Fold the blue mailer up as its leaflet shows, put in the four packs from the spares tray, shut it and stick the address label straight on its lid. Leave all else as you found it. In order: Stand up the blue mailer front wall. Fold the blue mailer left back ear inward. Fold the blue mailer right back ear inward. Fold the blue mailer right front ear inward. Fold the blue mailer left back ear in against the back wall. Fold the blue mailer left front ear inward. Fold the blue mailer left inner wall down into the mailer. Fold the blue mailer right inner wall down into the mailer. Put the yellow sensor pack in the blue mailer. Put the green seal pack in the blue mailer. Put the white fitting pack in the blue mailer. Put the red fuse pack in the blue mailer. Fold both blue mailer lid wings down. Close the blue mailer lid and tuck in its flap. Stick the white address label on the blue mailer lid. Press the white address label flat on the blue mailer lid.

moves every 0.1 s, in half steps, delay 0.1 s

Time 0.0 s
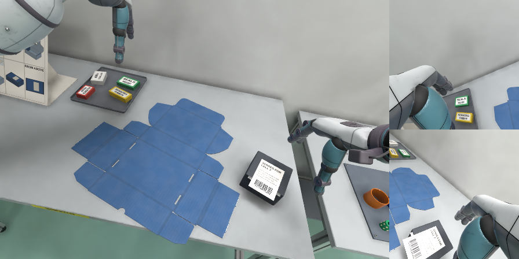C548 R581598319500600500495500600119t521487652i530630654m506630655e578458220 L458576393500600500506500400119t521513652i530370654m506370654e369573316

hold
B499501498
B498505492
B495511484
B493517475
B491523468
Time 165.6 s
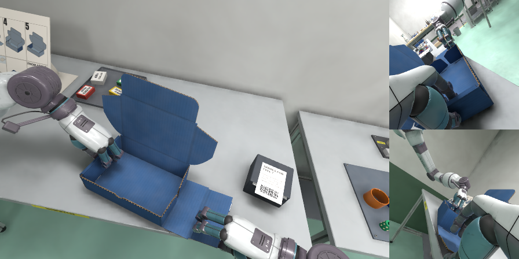C548 R526639287447580529430440539045t521525653i529591655m505590655e571591156 L449638335509599505405507532003t521454652i534432653m505429652e313596316

L500502496
hold
hold
Lt504485495i497511495m501506497
Lt500499500i500501500m500501500
Lt500501500i500499500m500499500
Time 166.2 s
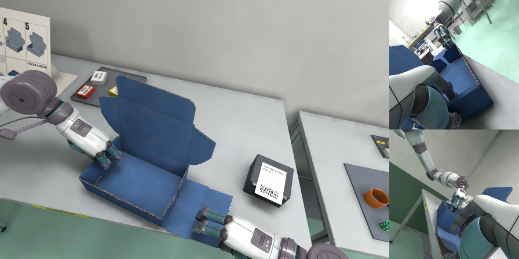C548 R526639287447580529430440539045t521525653i529591655m505590655e571591156 L448638334510599509406507532004t521455652i534432653m505429652e310596315

Rt500502500
Lt501500500i500499500m500499500
Lt501500500m500499500
Lt501504500i501495500m500495500
Lt501510500i499488500m500490501
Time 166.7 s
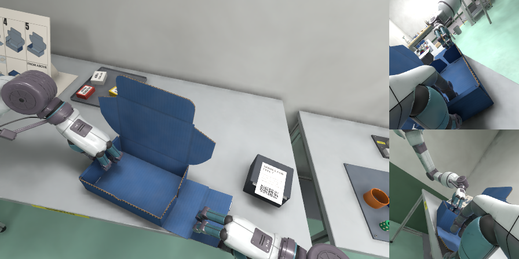C548 R526639287447580529430440539044t522526653i529591655m505590655e571591156 L449638334511599509406507532009t521457653i534429654m505427653e310596315

Lt501514500i498486501m500488502
Lt500509500i497491501m501492501
Rt499500500 Li497496501m501497501
L500498500t500500501
Rt499499499 L500482500e500486506
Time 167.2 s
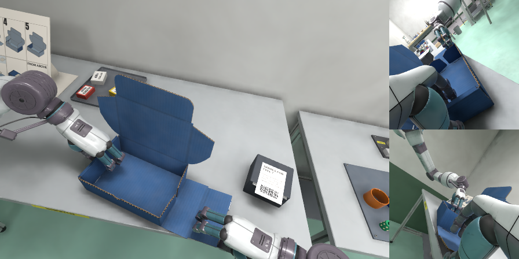C548 R526639287447580529430440539043t521527653i529591655m505590655e571591156 L449638334511599509406507532035t522470653i531415655m506415654e310596315

L503460501i499500500
Rt500499500 L503444501t500499500
L505442496499496503500
L515450490496490506500
L532462483491482510500
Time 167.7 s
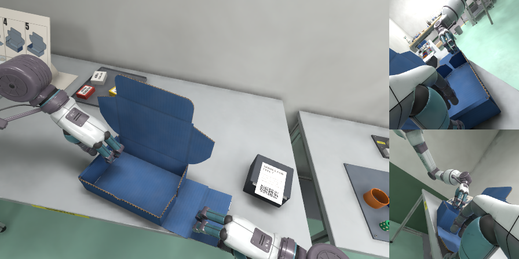C548 R526639287447580529430440538045t521525653i529591655m505590655e571591156 L449627333509599509405506530034t522469654i530415655m506415655e311592317

Rt501501500 L540480482491476510500
L543496483492472507500
L538508483493472505500
L535514484493472503500
L532526487494474502500e526512505
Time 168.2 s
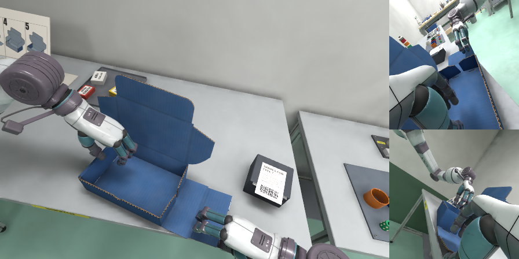C548 R526639287447580529430440539045t521526653i529591655m505590655e571591156 L459625329501600502400501508034t522469653i530415655m506415655e321592322

L530542490498478501500
R500500500 L525558492500484500500
L517566495500488500500
L507566497500492500500
L503560497
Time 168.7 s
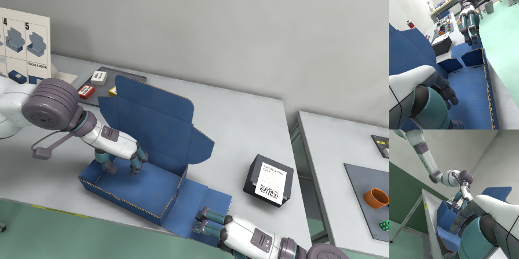C548 R526639287447580529430440539045t522526653i529591655m505590655e571591156 L465637327499600500400499492034t522469653i530415655m506415655e327598321

L501548497
L500536500
L498524501
hold
hold
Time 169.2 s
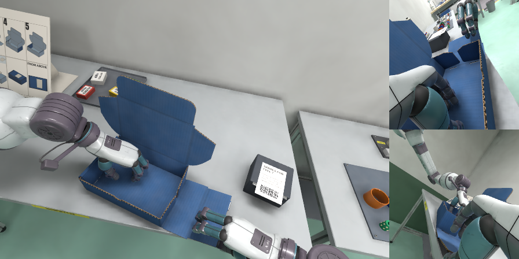C548 R526639287447580529430440538045t522526653i529591655m505590655e571591156 L465644327500600500400500491034t521470653i529415655m506415655e327602320

R499492509500498500500
R498480516500496500500 Lt500499500
R497472520t499501500e506490519 Li501499500
R495470521 Le493502498
R491466521
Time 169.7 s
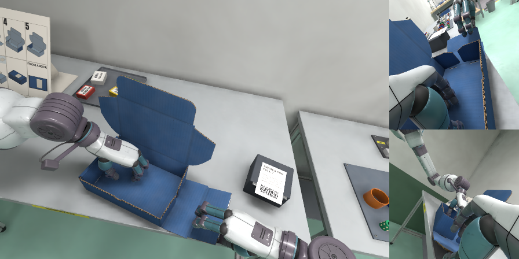C548 R525635289447580528429440537045t522525653i529591655m505590655e571590158 L465644327500600500400500491034t522470653i530415654m506415655e327602320

R487464520
R483462522500498500500
R481464523
R478464526 Li500499501
R477466529 Lt499498500
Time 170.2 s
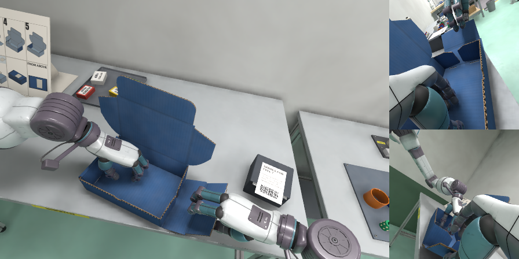C548 R521625294447580528429440537045t521525653i529591655m505590655e572589162 L465644327500600500400500491034t522470653i530415654m506415655e327601320

R473468530e502492527
R469470531
R468472532500498500500
R467478530t499502500 Lt499498500
R467482530
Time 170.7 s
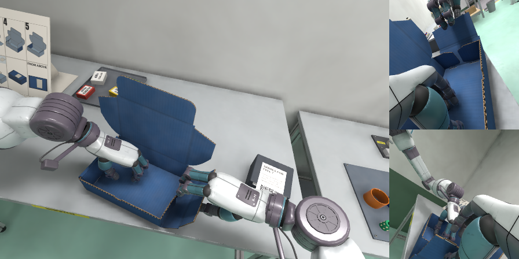C548 R512616302447580527428440536045t521525653i529591655m505590655e572588171 L465644327500600500400500491034t522470653i530415655m506415655e327601320

R467488530501498502500e500502532
R465492531t500502499 Li500498501
R465494531500498500500
R468496528
R470498527 Li500497500
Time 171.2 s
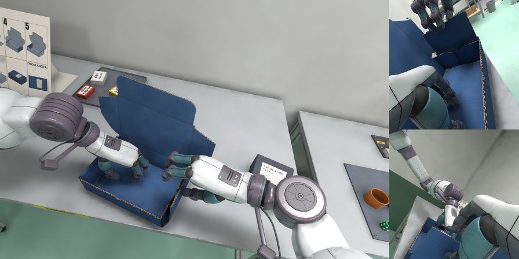C548 R504614308446580526428440535044t521526653i529591655m505590655e572589178 L465644327500600500400500491034t521470653i530416655m506415655e327601320

R473500524
R480500519500498500500 Lt499498500
R504502505e500496504
R531506492501498502500t499500501
R551508482501498502500
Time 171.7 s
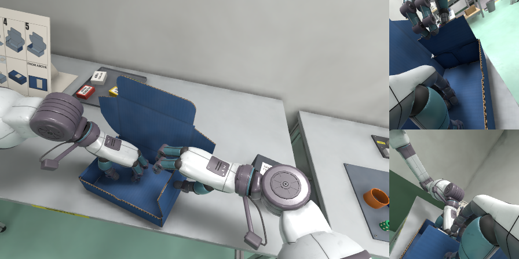C548 R500613311446580526427440534043t521527653i529591655m505590655e571590183 L465644327500600500400500491034t522469653i530414654m506415655e327601320

R560514476e504496473
R561514476500498500500
R560512478
R555504480498498501500t501500500
R546496486498496501500e504488490 Li501499501
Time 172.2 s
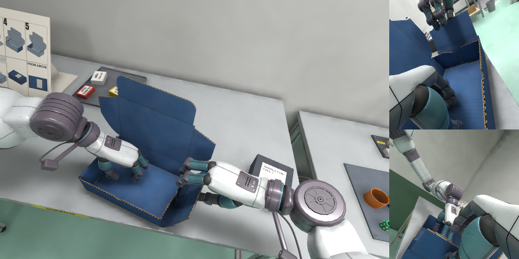C548 R515615305445580526427439533044t521526654i529591655m505590655e572589176 L465644327500600500400500491034t521469653i530415654m506415655e327601320

R528496493
R511498500 Lt499499499
hold
hold
hold
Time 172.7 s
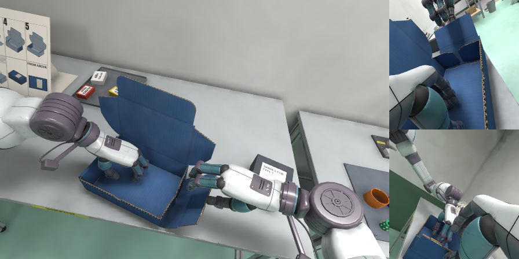C548 R520614303445580524427439532044t521526654i529591655m505590655e572587175 L465644327501600500400501491034t522470653i530415655m506415655e326601320

Lt498497500
R502504506 Li500497501
hold
hold
hold
R517502495
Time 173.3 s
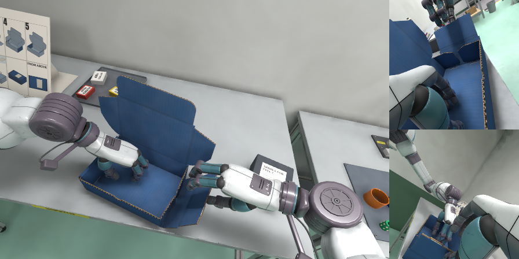C548 R520614303445580524427440532044t521526654i529591655m505590655e572588175 L465644327501600500400501491034t521469653i530415655m506415655e326601320

R533504487 Li500497500
R546506482501502502500
R550512480
R558518479501498504500e500498483
R561522480 Lt498498501
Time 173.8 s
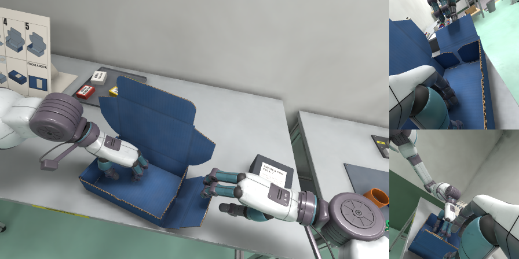C548 R529615299444579525428439532044t521526654i529591655m505590655e573587171 L465644327500600500400500491034t521469653i530414654m506415655e326601320

R546532486500498504500
R524542495499498503500
R507548502501498502500 Lt499499500i500499501
R500546504501498502500e489534504
R497532503
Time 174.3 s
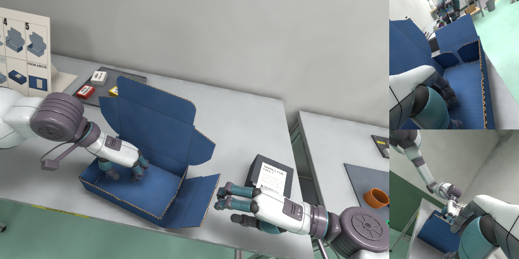C548 R537624296441577525429436529044t521526654i529591655m505590655e572590170 L465644326499600500400499491034t521469654i530415655m506415655e327601320

hold
hold
hold
R494502507 Lt499499499
R485502510 Li501498500
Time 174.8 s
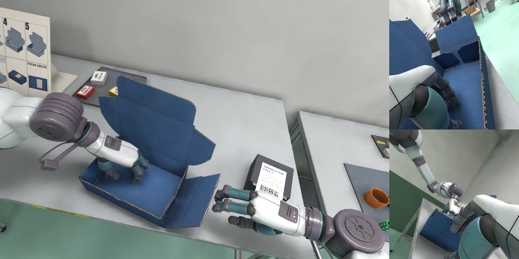C548 R536626296441577525429436529044t521526654i529591655m505590655e571594171 L465644326500600500400500491034t521469654i530415655m506415655e327601320

R478502515
R476500516 Lt500498500
R474498517
R471498518
R469494519 Li500499501
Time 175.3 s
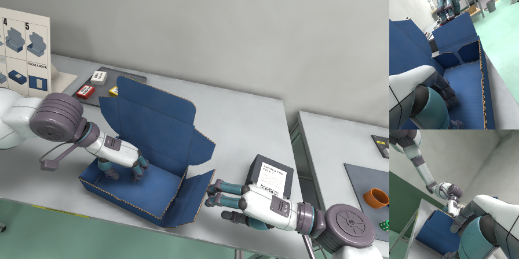C548 R530625299440576525429435529044t521526654i529591655m506590655e570595173 L465644327500600500400500491034t521469653i530414654m506415655e327601320

R471486518m500499500
R470484516
R468488517499500498500
R467490520e503494512
R466492522499502498500m501501500
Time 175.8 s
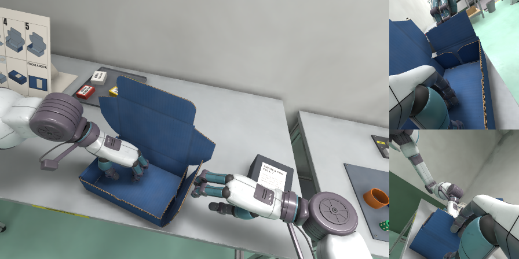C548 R522621303441577525429436529044t521526654i529591655m506589654e570595175 L465644327500600500400500491034t521470653i530415655m506415655e326601320

R465496520
R464498518m500502500
R464502518500500500500
R464504518
R467506520499500498500e497500519
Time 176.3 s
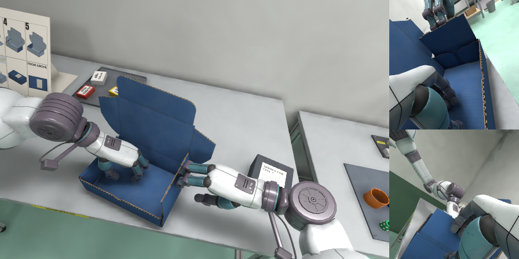C548 R512620307442578525428437530044t521526654i529591655m506590654e570595179 L465644327500600500400500491034t521470653i530415655m506415655e326601320

R469508519499500496500
R471512518499500496500 Lt499497500
R472520516i501501500
R475520514499500496500i501502500
R479520513m500499500 Li500498500
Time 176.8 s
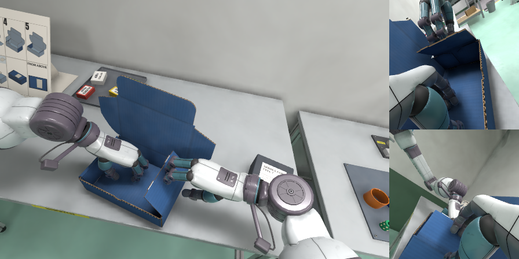C548 R505623311444579524427439531043t521526654i530588654m506591654e568597183 L465644327500600500400500491034t521469653i530415655m506415655e326601320

R481520512499500496500i500503501
R486522508i500503501 Lt500498500
Lt500498500
R497510503
Ri500499500m500501501
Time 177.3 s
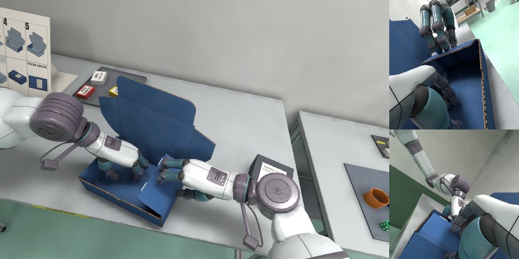C548 R501626312446581523426441531045t521525654i530591655m506590654e567598185 L465644327500600500400500491034t521469653i530414654m506415655e327601320

Rt500500499
R500506504497500499500
R495508504495500487500t500501499e507478508
R491510506493500477500
R490508506491500471500m500501500
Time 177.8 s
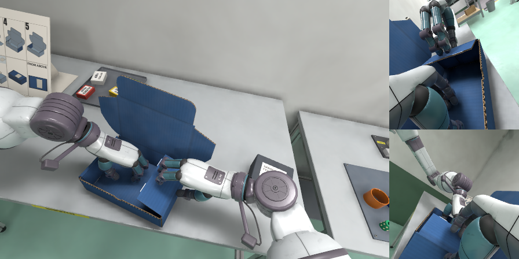C548 R501627312451584522422446532045t521525653i530590655m506590655e568597186 L465644327499600500400499491034t521469653i530415654m506415655e327601320

R490510506490500470500 Li500499501
R490510506491500467500t501501501e510454524
R490512506491502467500t501502501
R491512506490502470500 L498524501
R491512506490502470500
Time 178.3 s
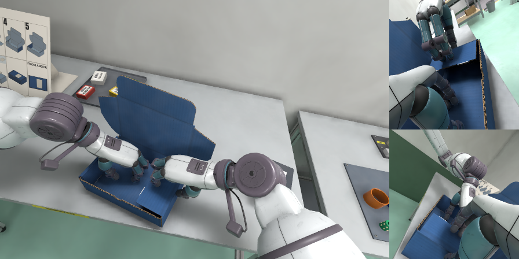C548 R499629313476596515411472536046t521524653i530590655m506591655e570586192 L465644326500600500400500491034t521469653i530415655m506415655e327601320

R493512505490502470500t501503500
R493512505492502469500m500499500e501462536
R494514507492502469500t501503500i499500500
R494514507491502467500i499500499 Lt501498499
R494514507490502470500t501504499 Lt501499499
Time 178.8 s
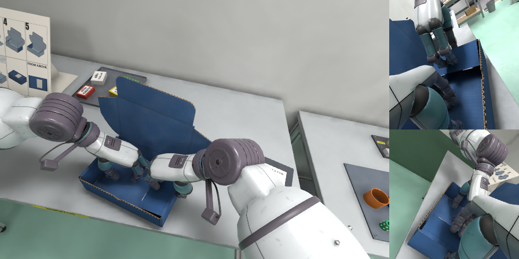C548 R498632313505600508408502539045t522525654i529590655m506590655e570576202 L465644326500600500400500491034t521469653i530415655m506415655e327601320

R496516506490504470500t500504499
R496516506492504469500
R496516506492504469500t500502500m500498500e486470546 Lt501498500
R501518504492502475500t500501500i501497501m500497500 L498524501501500502500
R507522502493502481500m500495500
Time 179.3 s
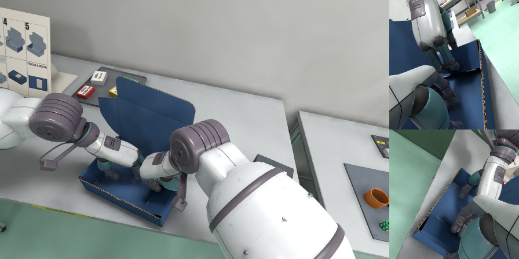C548 R498634313529596501412526540045t521524653i529590654m506589654e568571211 L465644327501600500400501491034t521470653i530415655m506415655e326601320

R511524500494502490500i500496500m500495500 Lt501497501
R513520499496502495500i500494500m500501501
R513516499501500502500
R512512497503500507500i500495500m500503500
Rt500507499i500497499m500497499 Lt501499500
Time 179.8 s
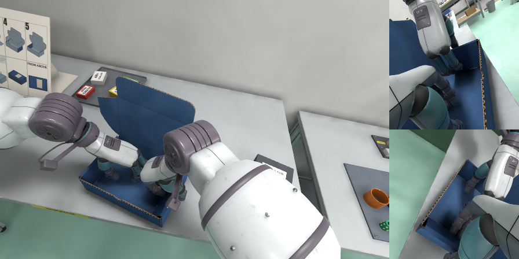C548 R500638312534594499414531540040t522525653i530583655m506587655e567570213 L465644327500600500400500491033t521468653i530414655m506415655e326601320

R507504502m500496499
Rt500506499i500498499m500496499 Li500499500
Rt500503500i500497500m500497500
Rt500502500i500496499 Lt501499500
Rt500502500m500498500
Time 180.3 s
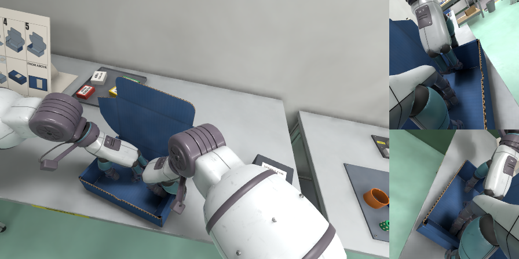C548 R501638312532595499414529541030t522533652i530583655m506583654e568571211 L465644327500600500400500491033t521469653i530414655m506415655e326601320

Rt500502500i500495499m500497500
Rt500502500
hold
Rt500503499i500496499m500497499 Lt501500500
hold
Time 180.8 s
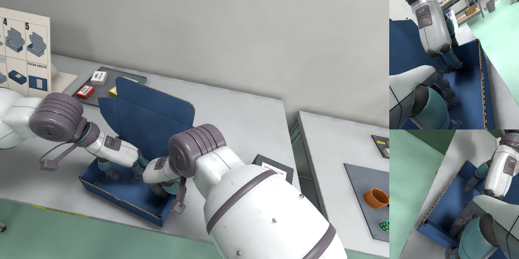C548 R501638312532595499414529541026t522534653i530580654m506581654e568571211 L465644327500600501400500491034t521469653i530414655m506415655e327601320

Rt500504499i500496499
Rt500504499i500495499
Rt500505499m500498499 Li499499500
Rt500506499i500495499
Rt500507499i500495499m500498500
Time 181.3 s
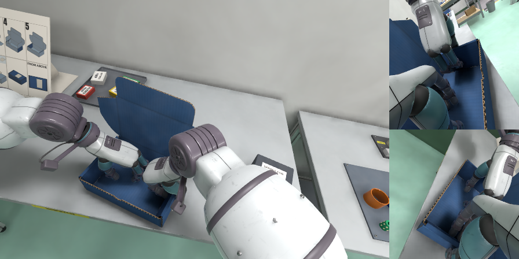C548 R501638312532595499414529541023t522535652i530578654m506579653e568571211 L465644326500600500400500491034t521469653i530415654m506415655e327601320

Rt500508499i500494499m500497500
Rt500509498i500493498
R501502502501498504500t500510498i499492498m500496499
R503502501505498513500t501512497i499491498m500495499 Lt502499500
R506502500508498520500t501513497 Li500500501
R509502501509496522500t501515496i500491498m500496499
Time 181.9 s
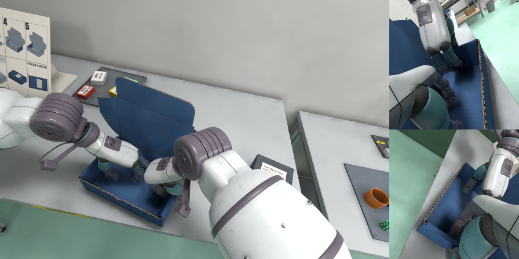C548 R501638312526597502412523541019t522537652i529576654m506576654e568572209 L465644326500600500400500491034t521469653i529415654m506415655e327601320

R509502501511496522500t501515496i500490497m500495498 Li501500501
R509504501511496523500t501515496i500488496
R508504499510498524500t501516496m501494498
R511504500510498524500t501516496i500487496e507518463 Li500499500
R511506500508496520500t501516496i500487496m500494498
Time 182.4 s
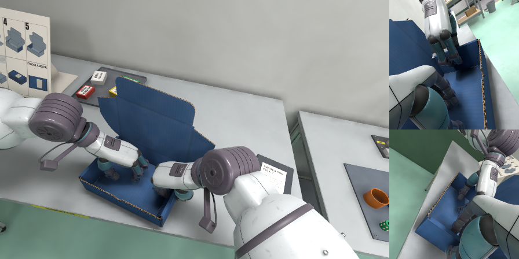C548 R502638312506599511408501539015t522540652i530575654m506575654e571578198 L465644327501600501400501491034t521470653i530415655m506415655e326601320

Rt501517495i500485495m500493497 Lt502499501
R503506503501500504500i499484495m500491497 Li500499500
Rt501517495i499483494
Rt501518494i499483494m501491496
Rt502519494
